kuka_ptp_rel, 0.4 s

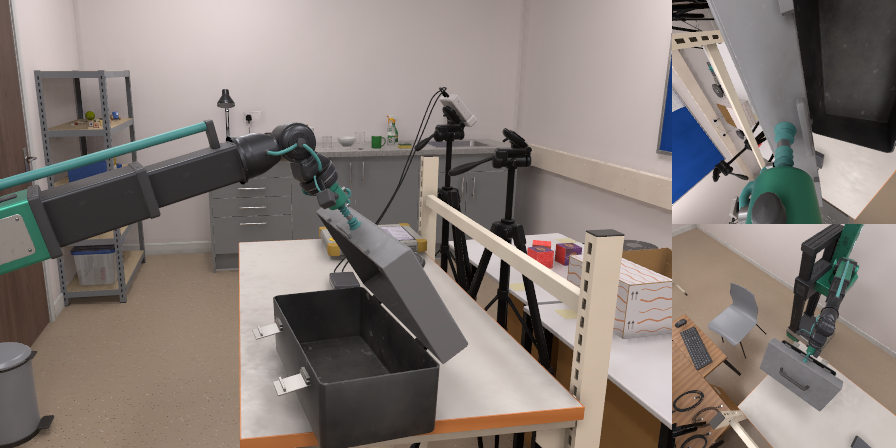R joints 73 103 128 128 -6 -67 -80, 273 -801 319, 8 -59 -80, -10 79 -60, 0. Torso joints 703. Camera -776 -599 594, 96 -15 -25, -16 -99 0

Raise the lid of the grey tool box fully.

PTP_REL {A1 1.31, A2 0.74, A3 61.7, A4 61.7, A5 3.21, A6 -17.31, A7 -1.55}
